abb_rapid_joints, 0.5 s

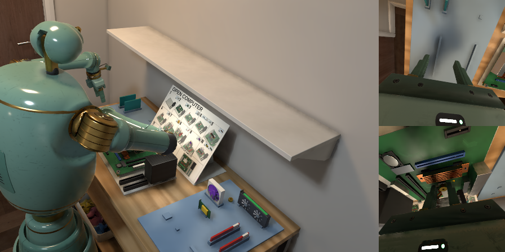R joints 70 10 -95 114 86 -134 -13, 392 -7 62, 45 -13 -88, 28 96 0, 25. L joints 57 61 -47 112 105 -111 65, 487 326 147, 20 -4 -98, -23 -97 0, 60. Torso joints 300. Base. Camera -404 -942 964, 68 51 -53, 66 -75 11
T_ROB_R: MoveAbsJ [70.4,9.9,-95.3,114.2,85.7,-134.5,-13.0], vmax, fine, tool0;
T_ROB_R: g_MoveTo 24.9;
T_ROB_L: MoveAbsJ [57.2,60.8,-46.9,112.0,104.6,-111.4,64.7], vmax, fine, tool0;
T_ROB_L: g_MoveTo 59.5;
Set_torso [299.9];
Set_base [0.0,0.0,0.0];

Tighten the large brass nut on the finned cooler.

T_ROB_R: MoveAbsJ [70.5,10.0,-94.5,112.7,85.0,-133.4,-15.2], vmax, fine, tool0;
T_ROB_R: g_MoveTo 23.8;
Set_base [0.0,-0.2,0.0];
